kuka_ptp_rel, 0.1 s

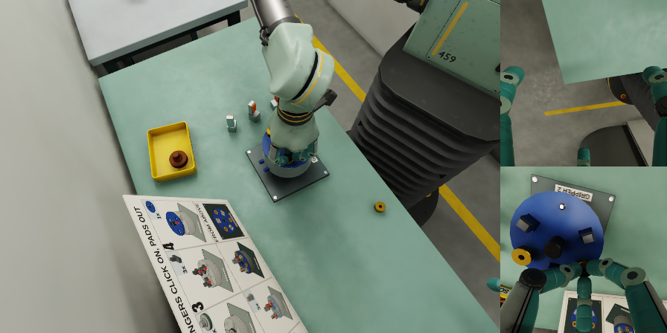R joints 121 32 -119 103 -93 88 163, 485 -161 137, 1 0 -100, 61 79 0, 9, tips 0 -11 146, 13 5 146, -11 7 146. L joints 121 50 -105 95 -111 120 -86, 486 304 217, 0 0 -100, 0 -100 0, 142, tips 0 82 147, 71 -41 147, -71 -41 147. Torso joints 280. Base. Camera 731 3 689, -28 -34 -90, -68 73 -6

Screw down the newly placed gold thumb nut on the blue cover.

R: PTP_REL {A1 0.36, A2 0.01, A3 0.05, A4 0.03, A5 0.10, A6 0.20, A7 -3.63}
R: GRIP(0.0)
